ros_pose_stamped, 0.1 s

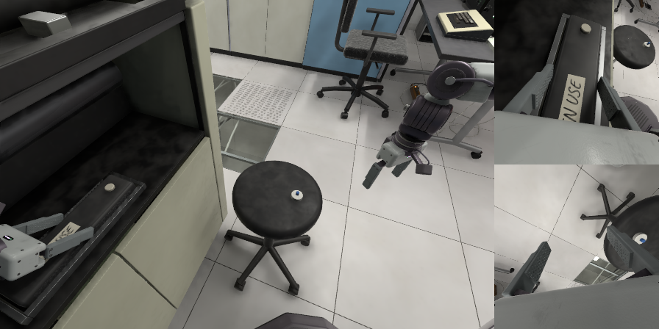R 407 -396 709, 0 0 -100, 0 100 0, 104. L 538 401 775, 56 -56 -62, -70 -71 0, 79. Camera 166 146 1245, 62 -27 -74, -39 -92 1
right_pose: {position: {x: 0.4074, y: -0.3963, z: 0.7086}, orientation: {x: 0.000, y: -1.000, z: 0.000, w: 0.001}}
right_gripper: {position: 0.1040}
left_pose: {position: {x: 0.5379, y: 0.4011, z: 0.7745}, orientation: {x: 0.832, y: -0.342, z: 0.404, w: 0.168}}
left_gripper: {position: 0.0790}

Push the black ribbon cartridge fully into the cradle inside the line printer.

right_pose: {position: {x: 0.4076, y: -0.3964, z: 0.7084}, orientation: {x: 0.000, y: -1.000, z: 0.000, w: 0.001}}
left_pose: {position: {x: 0.5380, y: 0.4012, z: 0.7714}, orientation: {x: 0.831, y: -0.342, z: 0.405, w: 0.168}}
left_gripper: {position: 0.0699}
